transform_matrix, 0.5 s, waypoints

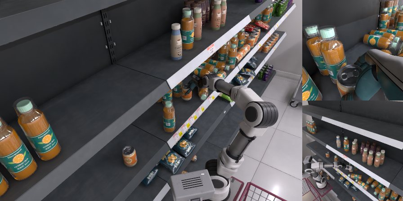R 652 -432 83, 55 26 -79, 42 -91 0, 58, tips 16 10 125, 21 83 126, 4 83 125, -12 77 122. Camera 44 597 916, 54 -59 -60, -78 -62 -9
matrix: 0.718 0.423 0.553 0.652 0.332 -0.906 0.262 -0.432 0.612 -0.004 -0.791 0.083; gripper: 0.058; thumb: 0.016 0.010 0.125; index: 0.021 0.083 0.126; middle: 0.004 0.083 0.125; ring: -0.012 0.077 0.122

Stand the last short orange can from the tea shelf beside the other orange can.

matrix: 0.681 0.506 0.530 0.526 0.395 -0.863 0.316 -0.299 0.617 -0.006 -0.787 0.115; gripper: 0.043; thumb: 0.017 0.046 0.117; index: 0.020 0.061 0.122; middle: 0.005 0.070 0.123; ring: -0.012 0.073 0.121
